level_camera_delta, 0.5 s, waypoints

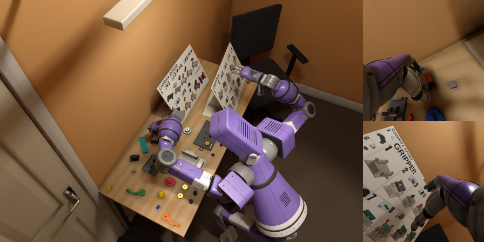R 325 1255 1209, -19 77 61, -79 -49 37, 96, tips 15 -12 123, 21 106 124, 4 106 125, -13 107 122. L -164 1450 940, -5 99 -9, 99 4 -16, 22, tips 17 -24 107, 16 -77 110, 6 -44 79, -10 -40 66. Base. Camera 1495, -1 82 58, 100 2 0

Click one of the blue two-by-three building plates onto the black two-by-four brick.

R500500500t500500500i500500500m500500500r500500500 L484498496511499494493t501498500i500510498m500500496r500499499 B500500500
